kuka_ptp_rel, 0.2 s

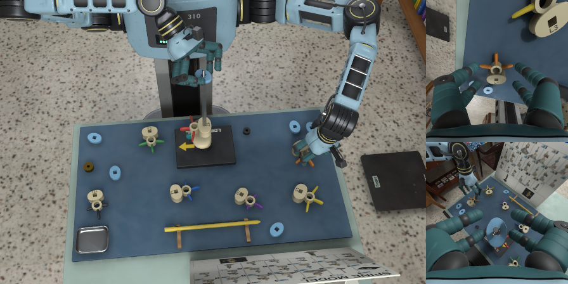R joints 141 33 -95 121 -78 54 -37, 388 58 334, 53 53 -66, 70 -71 0, 38, tips 19 -27 112, 19 27 111, -19 27 111, -19 -27 112. L joints 117 63 -122 94 -69 90 -42, 448 339 74, -20 -8 -98, 38 -93 0, 57, tips 19 37 131, 19 -37 131, -19 -37 131, -19 37 131. Torso joints 615. Base. Camera 1106 1 1219, -53 5 -85, 8 100 1

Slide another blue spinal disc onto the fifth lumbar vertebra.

R: PTP_REL {A1 0.52, A2 1.72, A3 -1.14, A4 3.63, A5 -8.46, A6 -3.53, A7 6.71}
L: PTP_REL {A1 -0.02, A2 -0.02, A3 0.00, A4 -0.05, A5 0.01, A6 -0.01, A7 -0.03}
L: GRIP(57.3)
